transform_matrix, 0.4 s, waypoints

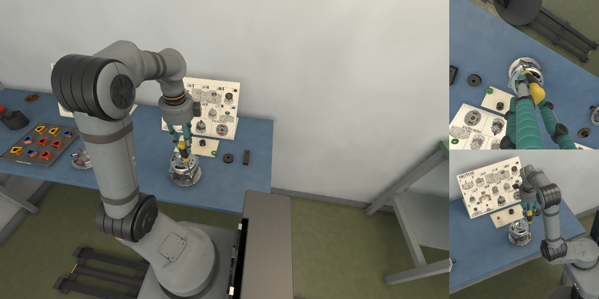R 184 -368 265, -1 0 -100, 33 95 0, 37. Base. Camera -46 93 816, 12 -64 -76, -98 -18 0
matrix: -0.946 0.325 -0.006 0.184 0.325 0.946 0.003 -0.368 0.007 0.001 -1.000 0.265; gripper: 0.037
base: 0.000 0.000 0.000

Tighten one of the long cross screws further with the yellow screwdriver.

matrix: -0.991 -0.136 -0.007 0.192 -0.136 0.991 -0.002 -0.370 0.007 -0.001 -1.000 0.299; gripper: 0.015
